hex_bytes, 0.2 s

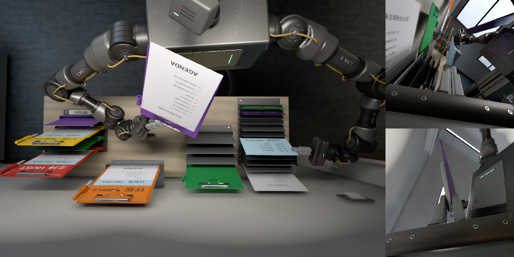R -131 915 58, 77 -62 13, 34 57 75, 12. L 411 1032 -54, -100 4 4, 2 -44 90, 0. Base. Camera 2106, -1 100 4, 100 1 0

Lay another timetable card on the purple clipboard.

800800800800800800FF69458659C979586045FFFF800800800
